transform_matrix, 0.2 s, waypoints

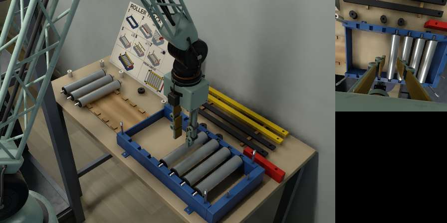R 608 -77 113, 0 0 -100, 0 -100 0, 46. Camera -42 -694 990, 52 56 -65, 73 -68 0
matrix: 1.000 0.001 0.001 0.608 0.001 -1.000 0.001 -0.077 0.001 -0.001 -1.000 0.113; gripper: 0.046

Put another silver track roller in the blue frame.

matrix: 1.000 0.002 -0.002 0.607 0.002 -1.000 0.002 -0.031 -0.002 -0.002 -1.000 0.125; gripper: 0.043
